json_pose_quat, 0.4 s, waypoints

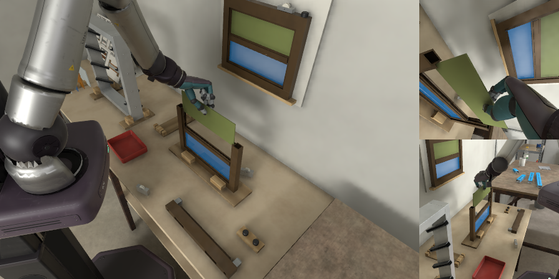R 452 269 302, 31 -43 -85, 84 54 3, 0, tips 16 39 124, 23 53 126, 6 53 125, -10 43 56, -22 42 51. Camera 316 -446 845, 15 72 -68, 98 -20 0
{"arm": {"position": [0.452, 0.269, 0.302], "rotation": [0.251, 0.463, 0.841, -0.119], "gripper": 0.000, "thumb": [0.016, 0.039, 0.124], "index": [0.023, 0.053, 0.126], "middle": [0.006, 0.053, 0.125], "ring": [-0.010, 0.043, 0.056], "little": [-0.022, 0.042, 0.051]}}

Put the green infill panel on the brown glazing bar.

{"arm": {"position": [0.454, 0.267, 0.292], "rotation": [0.249, 0.464, 0.842, -0.119], "thumb": [0.017, 0.056, 0.117], "index": [0.022, 0.044, 0.123], "middle": [0.006, 0.045, 0.122], "little": [-0.021, 0.041, 0.051]}}
